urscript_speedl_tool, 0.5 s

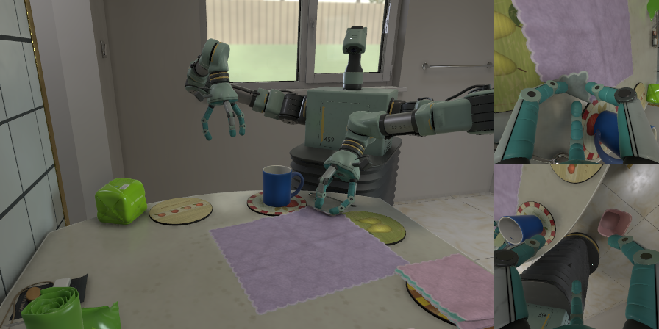R -61 223 1028, 14 97 -20, -29 23 93, 105, tips 0 -61 147, 53 30 146, -52 30 147. L 193 359 797, -49 74 -46, -54 -67 -51, 32, tips 0 24 146, 21 -12 147, -21 -12 147. Camera 393, 0 30 95, 100 1 0

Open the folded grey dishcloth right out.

speedl(in_tool([0.000, 0.000, 0.000, 0.00, 0.00, 0.00]), a=5) # right
rq_move(66) # right
set_thumb([0.000, 0.000, 0.000]) # right
set_index([0.000, 0.000, 0.000]) # right
set_middle([0.000, 0.000, 0.000]) # right
speedl(in_tool([0.001, 0.031, -0.027, 0.00, 0.00, 0.00]), a=5) # left
rq_move(196) # left
set_thumb([0.000, 0.000, 0.000]) # left
set_index([0.000, 0.000, 0.000]) # left
set_middle([0.000, 0.000, 0.000]) # left
